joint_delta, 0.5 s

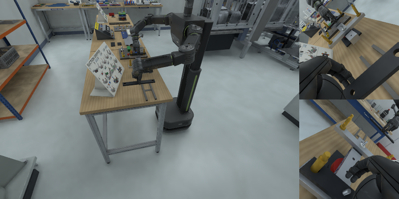R joints 77 58 -90 110 105 -55 -47, 442 -150 1000, 0 -1 -100, 1 100 -1, 51, tips 12 7 105, 19 71 105, 5 71 105, -9 34 55, -18 34 49. L joints 83 60 -93 66 128 -80 -92, 523 365 1017, 0 0 -100, 3 100 0, 27, tips 13 -19 105, 19 -58 105, 6 -59 105, -9 -36 47, -18 -35 43. Torso joints 806. Base. Camera 655 1177 1595, -19 -71 -67, -97 23 2

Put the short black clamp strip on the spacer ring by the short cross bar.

R551510503519529470522501t500500500i500500500m500499500r500500500l500500500 L521529504602486526576485t501485497i499508498m499507497r500500500l500500500 T499
